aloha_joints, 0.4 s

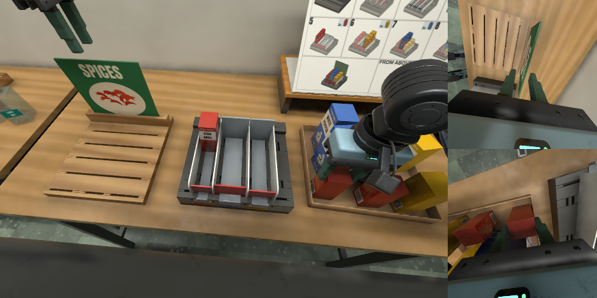R joints 113 54 -83 128 89 -94 -103, 402 -219 915, 0 0 -100, 6 100 0, 49. L joints 142 45 -97 76 -76 104 -58, 574 333 1089, 0 0 -100, 100 0 0, 28. Torso joints 387. Base. Camera 194 6 1279, 58 5 -81, 8 -100 0
[2.479, 0.778, -1.688, 1.320, -1.329, 1.808, -1.019, 0.25, 1.981, 0.948, -1.453, 2.231, 1.562, -1.636, -1.801, 0.44, 0.387, 0.000, 0.000, 0.000]

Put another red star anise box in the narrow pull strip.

[2.480, 0.778, -1.688, 1.320, -1.328, 1.809, -1.019, 0.25, 2.095, 0.934, -1.395, 2.209, 1.705, -1.716, -1.794, 0.39, 0.386, 0.000, 0.000, 0.000]
